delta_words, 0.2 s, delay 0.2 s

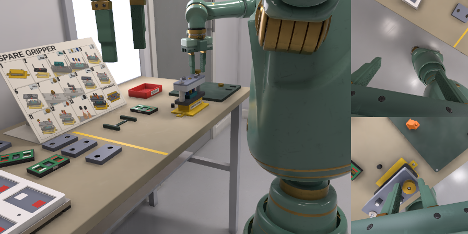R 72 274 1221, 0 100 1, 87 0 49, 34. L -83 78 532, 0 100 0, 26 0 97, 110. Base. Camera 400, -1 35 94, 100 4 0

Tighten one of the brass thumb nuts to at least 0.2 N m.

R up 1 ccw 30 B500500500
